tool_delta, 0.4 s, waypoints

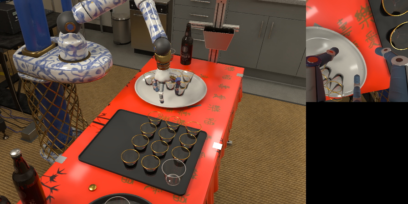R 67 762 1131, 9 100 2, -97 9 -23, 100, tips 0 -58 147, 50 29 147, -50 29 147. Base. Camera 865, 1 58 81, 100 -1 0

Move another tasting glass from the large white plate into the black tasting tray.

R399388515490498452501t500500500i500500500m500500500
